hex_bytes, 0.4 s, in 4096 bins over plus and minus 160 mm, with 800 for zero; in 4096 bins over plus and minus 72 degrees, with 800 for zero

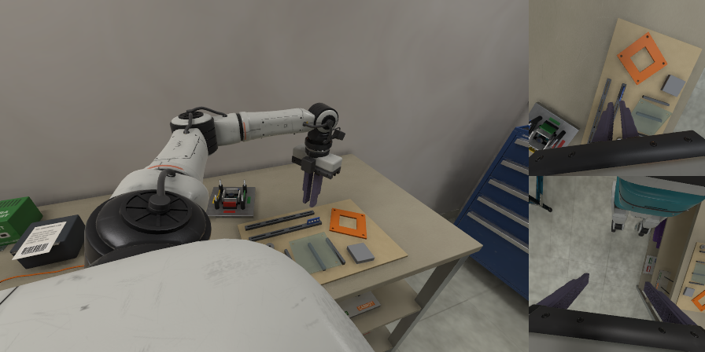R 319 189 -83, 0 100 0, -34 0 94, 128. L 140 435 534, 0 100 0, 70 0 -71, 14. Base. Head 70 33. Camera 1394, 0 54 84, 100 0 0

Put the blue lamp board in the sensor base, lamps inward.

8008008008008008000008798AD94D7F98059C2E34800800800800800
